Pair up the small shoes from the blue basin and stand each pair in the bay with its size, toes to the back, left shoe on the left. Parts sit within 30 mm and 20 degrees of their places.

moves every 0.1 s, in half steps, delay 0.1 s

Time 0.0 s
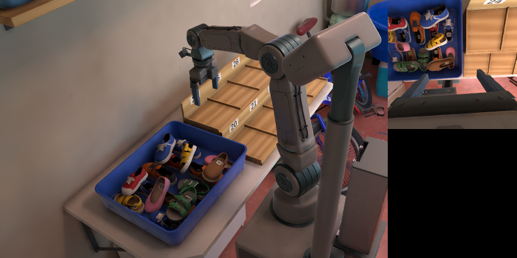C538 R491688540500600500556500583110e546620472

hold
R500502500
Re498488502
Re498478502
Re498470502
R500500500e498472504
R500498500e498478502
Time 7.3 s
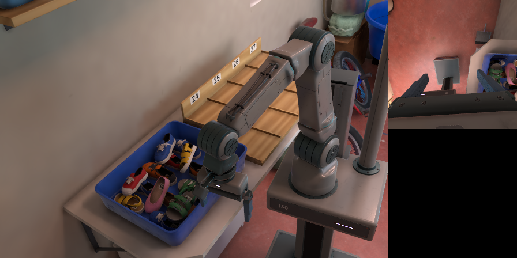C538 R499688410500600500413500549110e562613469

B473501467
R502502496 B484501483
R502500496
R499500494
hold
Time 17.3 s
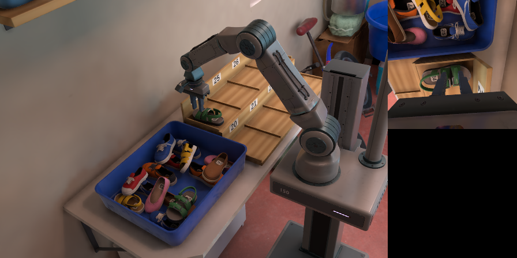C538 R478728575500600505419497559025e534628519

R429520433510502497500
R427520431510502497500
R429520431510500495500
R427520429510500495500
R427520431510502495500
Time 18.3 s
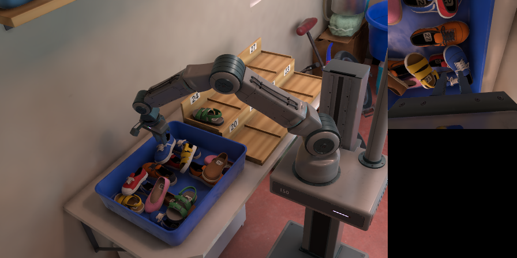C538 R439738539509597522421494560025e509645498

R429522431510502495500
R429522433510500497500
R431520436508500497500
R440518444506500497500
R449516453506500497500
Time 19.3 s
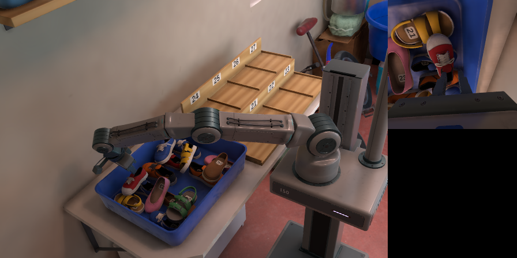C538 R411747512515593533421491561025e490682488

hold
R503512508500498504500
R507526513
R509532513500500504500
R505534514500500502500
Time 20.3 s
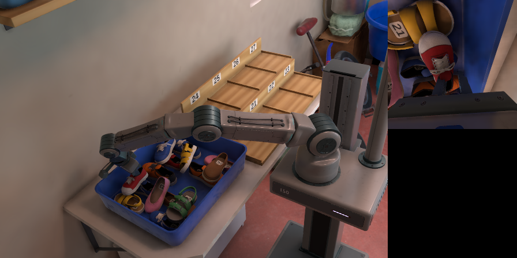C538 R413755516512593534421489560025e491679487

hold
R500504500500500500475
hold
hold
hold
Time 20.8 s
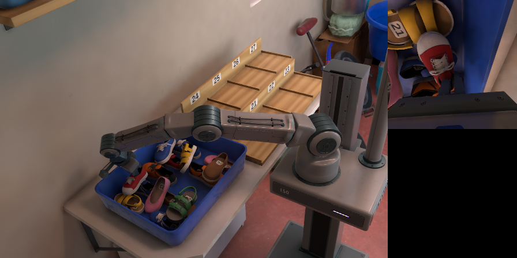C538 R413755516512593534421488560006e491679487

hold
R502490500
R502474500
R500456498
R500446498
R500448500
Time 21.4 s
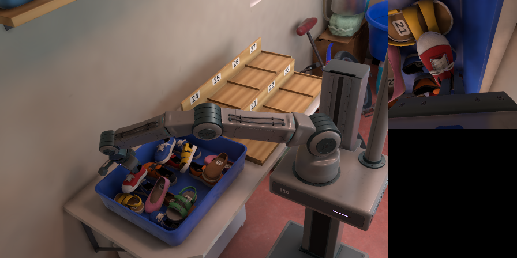C538 R413751516512593534421488560006e491677487

R500456500
R500476500
hold
hold
R506482501500504500500
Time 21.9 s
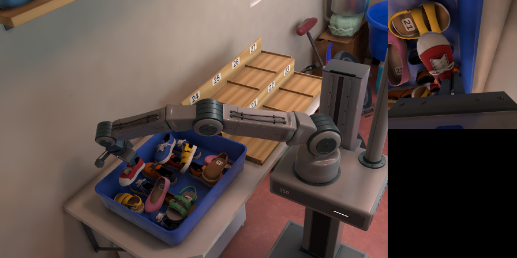C538 R413742516512593534421488560006e492674488

R517464504500510502500
R538458514500516502500
R562464522498520502500
R588474533498526504500
R607484542500530504500
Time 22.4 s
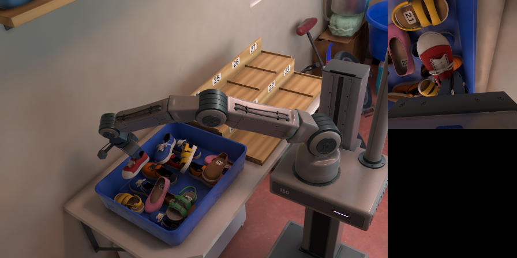C538 R420735518514594532428488568006e497663487

R619494544500534504500e561414492
R623498546500538504500
R625498546500540502500
R625496546502540502500
R623498544502540502500
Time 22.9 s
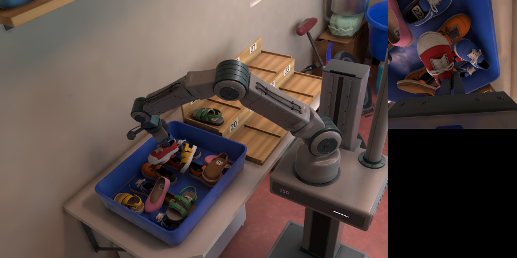C538 R451733530519594527453484587006e514640486

R621498542502540502500
R623500546504542502500
R623500548504542502500
R621500546504542502500
R621498544506542499500
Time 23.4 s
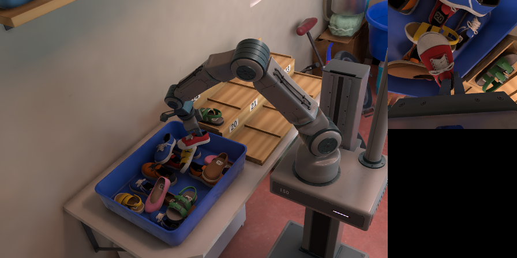C538 R483733542526594521489481598006e528628489

R621498544506542499500
R621498544506540499500
R621500546508540499500
R621504546508538497500
R611508541508536497500
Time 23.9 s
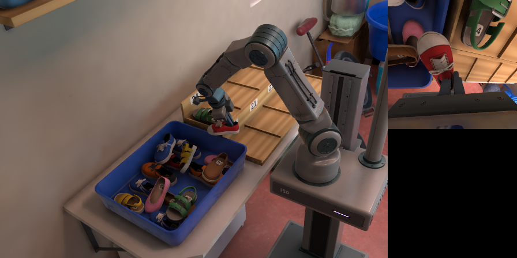C538 R515733554532593515525476594006e539621494

R600516538506532497500
R588524533506526497500
R577532529506524497500
R560540522506522497500
R548550515506518499500
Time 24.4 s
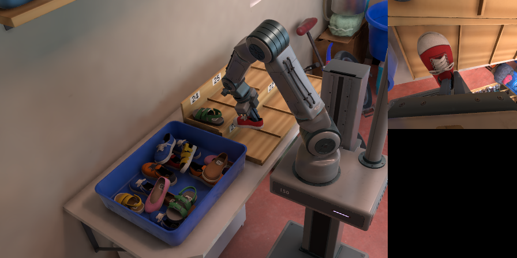C538 R542739564538592510551470580006e537622501

R531558509506516499500
R517564506504516500500
R502562504504514498500
R493556507502510500500
R489542507
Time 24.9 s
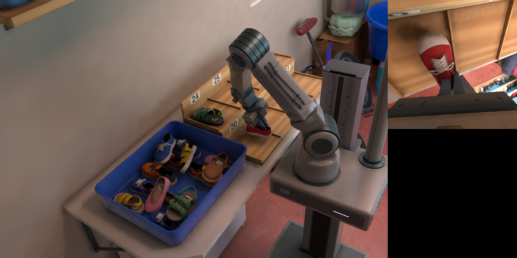C538 R548754567541591508561466572006e526630508

R491528507
R494512505
R498504500
hold
hold
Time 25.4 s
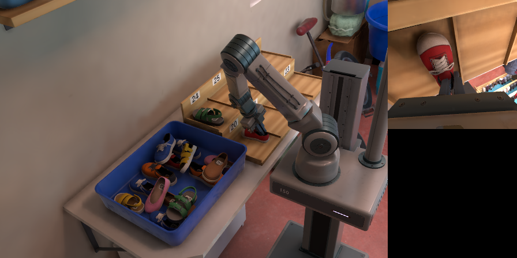C538 R546760568540591508563466570006e522635512

R500500500500500500516
hold
hold
hold
R500498500
R492484499
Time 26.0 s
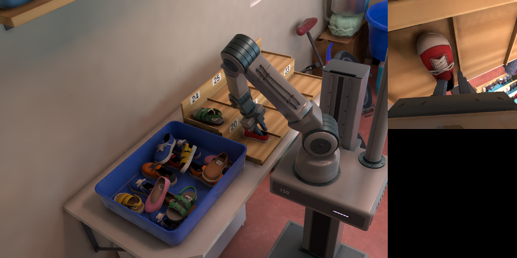C538 R546760568540591508563466570022e522635512

R486466497
R481446494502502500500
R479434494502504502500
R475434490502508504500
R470442485502510504540
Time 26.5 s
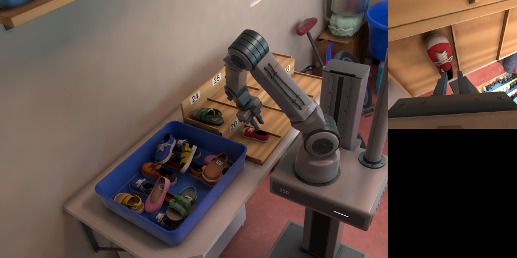C538 R541748567539592508564466569022e527629506

R451456473504514504500
R430470461507516505500e502494456
R413482452507520507500e491502455
R404490447505522510500e486508459
R402496443505524510500
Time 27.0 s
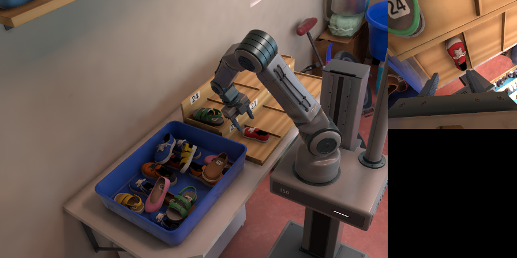C538 R524739558536593507575467557062e531625495

R400500444505524510500
R400500444507526509500
R400500444505526512500
R402500443505526512500
R402500443505526512500
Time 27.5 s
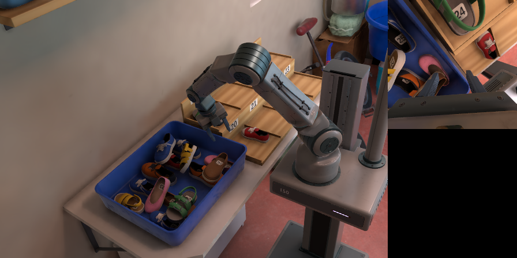C538 R498739543528596505589472536062e526630485

R400500446505528510500
R400500446503528510500
R398500446503528512500
R398500446503526512500
R400500446503526510500
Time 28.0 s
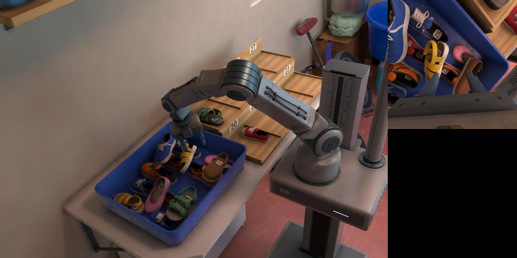C538 R472738528521598503597479511062e518637477

R402502445503528510500
R400502444501528510500
R400502444501528510500
R400500444501528510500
R402500443501526510500
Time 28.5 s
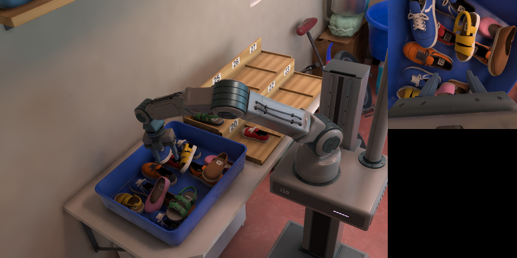C538 R445739514514599501598487486062e510648471

R402500445501526510500
R400502448501526510500
R400510448499524510500
R405520451499524508500
R417530456499522508500
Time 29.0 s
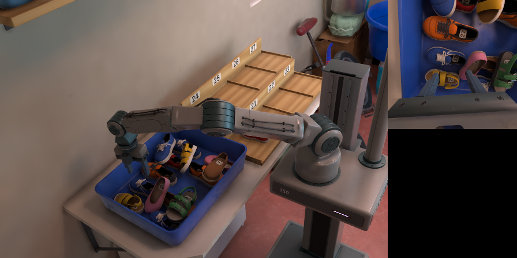C538 R420740499506600499593494463062e500663471

R430538465499518508500
R449546473499516506500
R464552481499514506500
R479550492498510504500
R489540495498508504500
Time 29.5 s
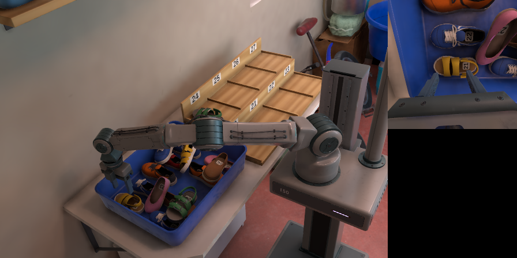C538 R405752491501600498586498449062e491683477

R496522498
R500508500
hold
hold
R500512500504500500500
R500526500
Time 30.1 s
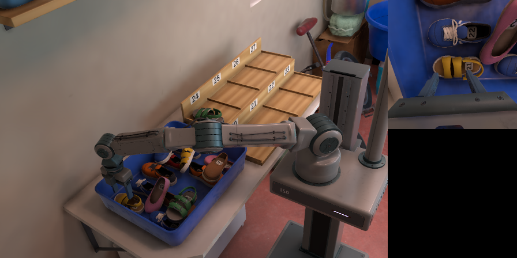C538 R404755491499600497585499447062e491684476

R502532500504498500500
R502530502
R502524500
R500520500
R500512500
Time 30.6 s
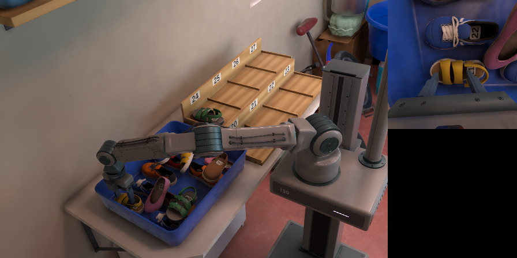C538 R405762491500600500585500448062e490688475

R500504502
hold
R500498500500500500460
R500500500500500500460
R500500500500500500460
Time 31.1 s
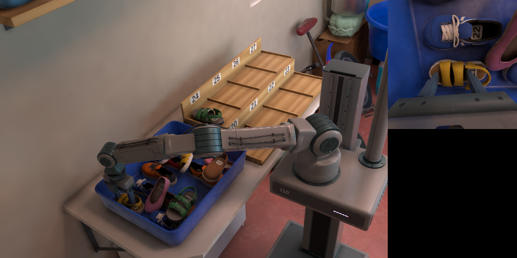C538 R405764491500600500585500448046e490688475

R500500500500500500490
R500498500500500500490
R500486500500500500490
R500470500e502492496
R500456500
R502450498
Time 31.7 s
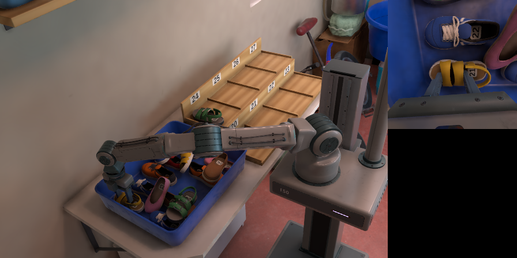C538 R405761491500600500585500448045e490687475

R500450498
R500456500
R500476500
hold
hold
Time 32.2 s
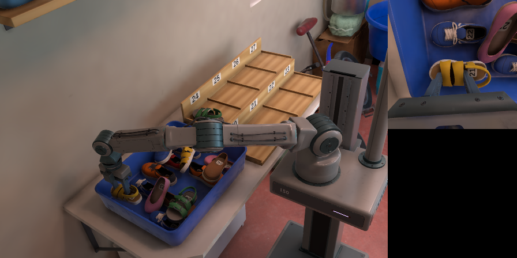C538 R405750491500600500585500448045e491683475

hold
R504480502
R508460503
R519444508500502500500
R532444515
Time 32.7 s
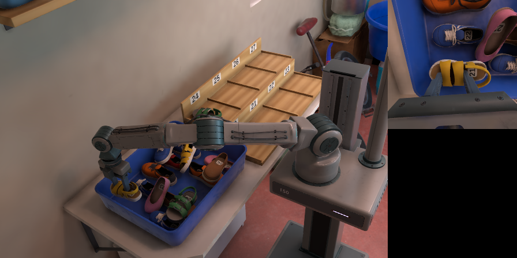C538 R406745491500600500585500448045e492680475

R549448523
R565456530
R580468538
R593480543500502498500e551426469
R605490548
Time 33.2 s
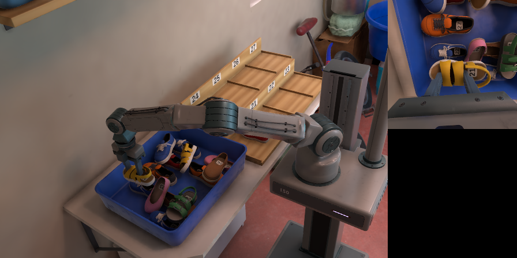C538 R422734499499600500585500447045e501661469

R612494551502502498500
R616496557
R616498559502502500500
R617498561
R615498563500502498500
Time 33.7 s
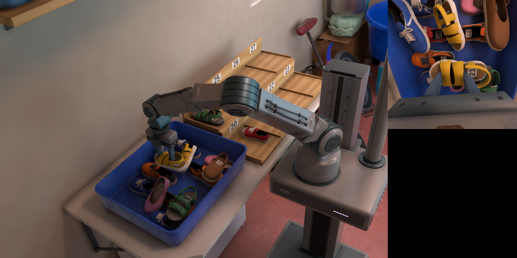C538 R451733513499600500584501445045e517642465

R613498565500502498500
R611500567
R611498569502502500500
R610498574
R606498576500502498500
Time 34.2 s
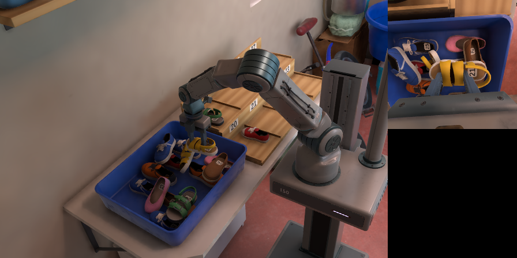C538 R481733530499600501583501444045e530629473

R604498578500502498500e528476541
R602498580
R602498580502502498500
R601500584
R599500587500502500500
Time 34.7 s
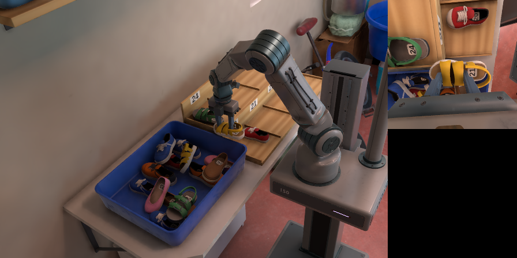C538 R508733551500600501582500443045e538622485

R597502585
R597502585
R592508581
R588514578
R579522571
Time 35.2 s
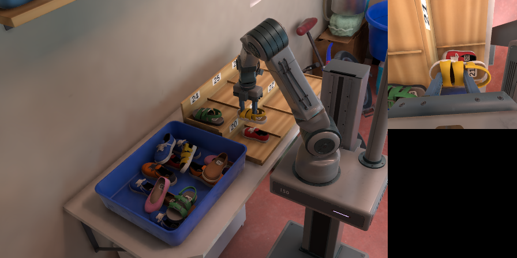C538 R533734573500600500582500443045e540621502

R570530561
R557540551
R544550540
R529562525
R518568514
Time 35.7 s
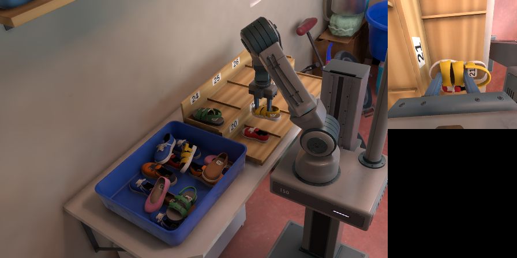C538 R549745587500600500582500443045e537627520

R505566508
R497558506
R491542507
R491526507
R494512505
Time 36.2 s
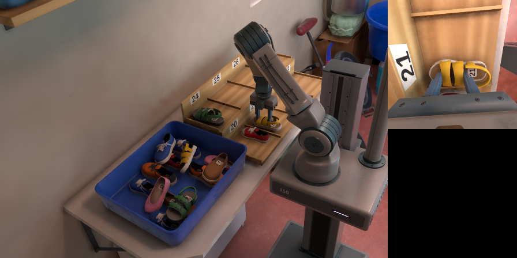C538 R549760589500600500582500443045e533635532

hold
hold
R500502500500500500514
R500502500500500500508
hold
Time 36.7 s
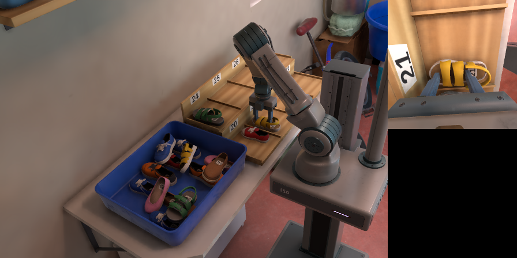C538 R549761590500600500582500443059e532636533

hold
R500496500
R500482500
R500464500
R500444498500496498500
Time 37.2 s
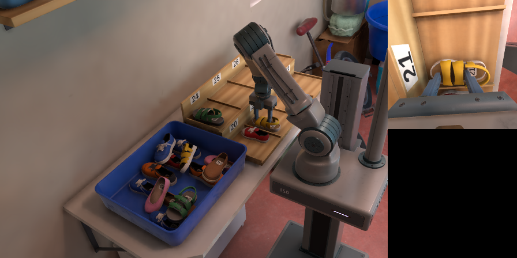C538 R549758590500600501582500443053e533635533

R500432498500490496500
R491430491499484494500
R482436484499478492509
R469448471497474490500
R456460460497472488500
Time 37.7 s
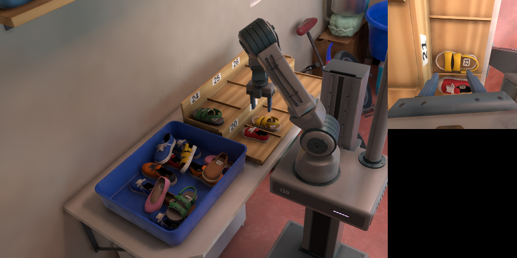C538 R546741587504600501589496454062e536628520

R438470446495468486500
R427478435494462484500
R416488426492458485500e477502434
R410496421488454483500
R406498421486450481500
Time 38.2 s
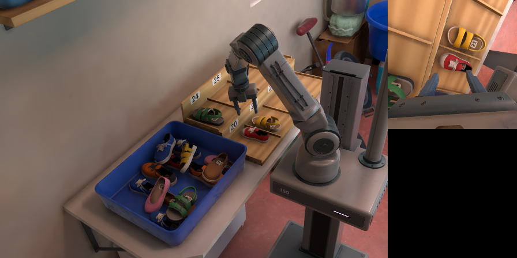C538 R528735571517598499598483486062e533625504

R404498427486450481500
R403498431484452483500
R401498435482452484500
R398498440480452484500
R396500444478452484500
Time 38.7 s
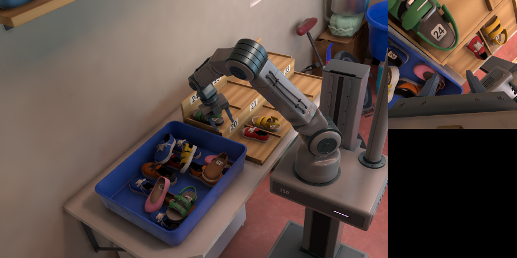C538 R502735552534594497589468533062e524630493

R393500450476454482500
R387498455474456482500
R383496459474456484500
R384496461475458486500
R390500465475462486500
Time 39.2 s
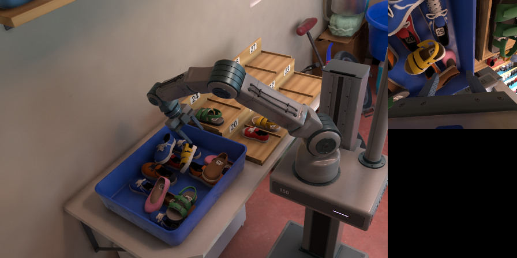C538 R472734540550586495561468572062e509645493

R396504468475466488500
R413512474479474490500
R432520481483480492500
R456528486487486495500
R477530492490490497500
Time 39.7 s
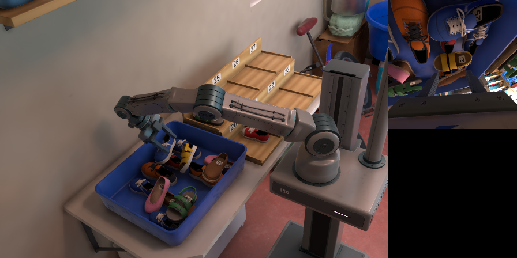C538 R449737532560580494537479590062e495669501

R492518497
R498506500498498500500
hold
hold
R512510499502500504500
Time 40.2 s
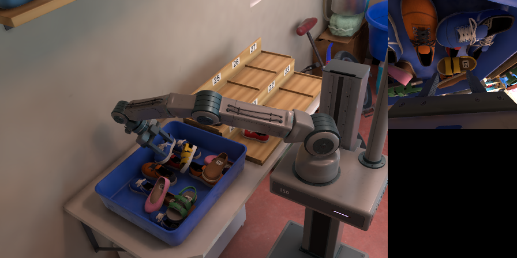C538 R448740531561579493534482592062e492676504

R526524495503500508500
R537538492
R540548494
R536550496
R532544497
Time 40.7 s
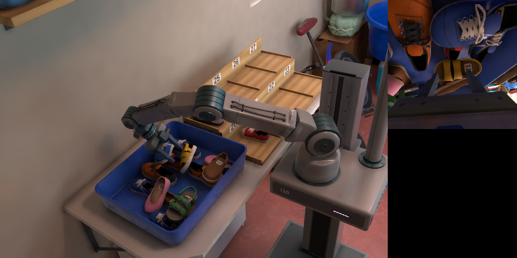C538 R456750530558581494534482592062e495668498

R526532497
R518524498
R508512499
R504504500
hold
